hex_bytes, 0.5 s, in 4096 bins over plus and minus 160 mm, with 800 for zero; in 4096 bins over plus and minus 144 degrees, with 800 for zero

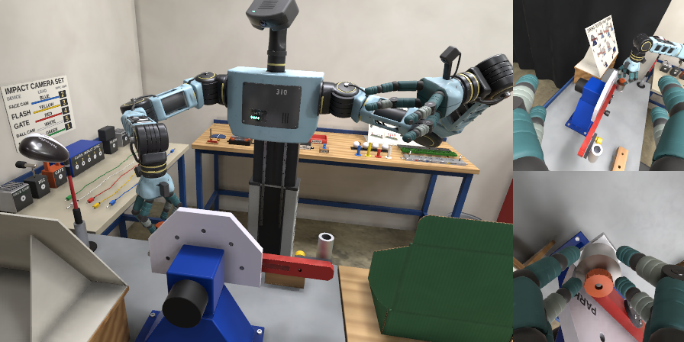R -230 459 721, 0 100 0, 71 0 71, 34, tips 19 -25 131, 19 25 131, -19 26 131, -19 -26 131. L 258 135 619, -94 30 -18, -25 -20 95, 112, tips 18 66 131, 19 -66 131, -19 -66 131, -19 66 131. Base. Camera 1513, 2 39 92, 100 -4 0

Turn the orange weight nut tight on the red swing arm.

7E488381B8038039D2F318008977E080075E7D480075E7CA80088F7D77FF8027FA800800800000800800800800800800800800800800800800800800800
